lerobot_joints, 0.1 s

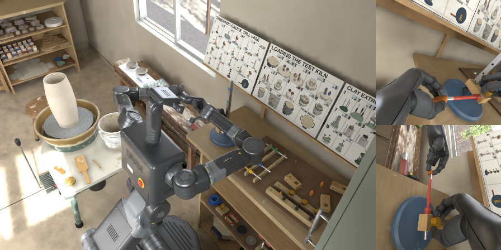R joints 102 12 -86 106 54 -79 34, 486 75 113, 37 -27 -89, 59 81 0, 19, tips 16 32 124, 24 66 124, 6 65 125, -10 43 56, -22 42 51. L joints 62 73 -64 100 138 -34 7, 507 237 80, -9 -88 -46, -99 10 0, 9, tips 15 -35 124, 24 -58 125, 6 -61 126, -10 -42 59, -21 -40 54. Torso joints 219. Base. Camera -438 -893 1315, 44 60 -67, 81 -59 0
{"right_j1.pos": 101.8, "right_j2.pos": 11.8, "right_j3.pos": -86.4, "right_j4.pos": 105.7, "right_j5.pos": 53.6, "right_j6.pos": -79.1, "right_j7.pos": 34.2, "right_grip.pos": 19, "right_thumb_x.pos": 15.6, "right_thumb_y.pos": 32.3, "right_thumb_z.pos": 123.8, "right_index_x.pos": 23.8, "right_index_y.pos": 66.4, "right_index_z.pos": 124.4, "right_middle_x.pos": 6.1, "right_middle_y.pos": 65.3, "right_middle_z.pos": 124.8, "right_ring_x.pos": -10.0, "right_ring_y.pos": 42.7, "right_ring_z.pos": 56.2, "right_little_x.pos": -21.7, "right_little_y.pos": 41.5, "right_little_z.pos": 50.8, "left_j1.pos": 62.0, "left_j2.pos": 73.4, "left_j3.pos": -63.7, "left_j4.pos": 99.7, "left_j5.pos": 137.8, "left_j6.pos": -34.1, "left_j7.pos": 7.0, "left_grip.pos": 9, "left_thumb_x.pos": 15.2, "left_thumb_y.pos": -35.4, "left_thumb_z.pos": 124.4, "left_index_x.pos": 23.8, "left_index_y.pos": -57.5, "left_index_z.pos": 124.9, "left_middle_x.pos": 5.9, "left_middle_y.pos": -60.8, "left_middle_z.pos": 125.7, "left_ring_x.pos": -10.1, "left_ring_y.pos": -41.8, "left_ring_z.pos": 59.4, "left_little_x.pos": -21.4, "left_little_y.pos": -40.4, "left_little_z.pos": 53.7, "t1.pos": 219.4, "forward.pos": 0.0, "left.pos": 0.0, "turn_left.pos": 0.0}

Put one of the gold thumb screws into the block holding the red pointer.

{"right_j1.pos": 101.8, "right_j2.pos": 11.8, "right_j3.pos": -86.4, "right_j4.pos": 105.5, "right_j5.pos": 53.6, "right_j6.pos": -79.0, "right_j7.pos": 34.1, "right_grip.pos": 4, "right_thumb_x.pos": 16.5, "right_thumb_y.pos": 41.5, "right_thumb_z.pos": 121.4, "right_index_x.pos": 22.9, "right_index_y.pos": 62.4, "right_index_z.pos": 123.5, "right_middle_x.pos": 6.0, "right_middle_y.pos": 63.0, "right_middle_z.pos": 124.4, "right_ring_x.pos": -10.5, "right_ring_y.pos": 42.5, "right_ring_z.pos": 56.0, "right_little_x.pos": -20.9, "right_little_y.pos": 40.7, "right_little_z.pos": 51.4, "left_j1.pos": 62.2, "left_j2.pos": 73.3, "left_j3.pos": -63.8, "left_j4.pos": 100.0, "left_j5.pos": 137.4, "left_j6.pos": -33.8, "left_j7.pos": 7.5, "left_grip.pos": 0, "left_thumb_x.pos": 14.8, "left_thumb_y.pos": -41.4, "left_thumb_z.pos": 122.6, "left_index_x.pos": 23.5, "left_index_y.pos": -56.2, "left_index_z.pos": 124.9, "left_middle_x.pos": 5.8, "left_middle_y.pos": -56.6, "left_middle_z.pos": 124.2, "left_ring_x.pos": -10.3, "left_ring_y.pos": -41.7, "left_ring_z.pos": 58.6, "left_little_x.pos": -20.9, "left_little_y.pos": -40.4, "left_little_z.pos": 53.7, "t1.pos": 219.4, "forward.pos": 0.0, "left.pos": 0.0, "turn_left.pos": 0.0}
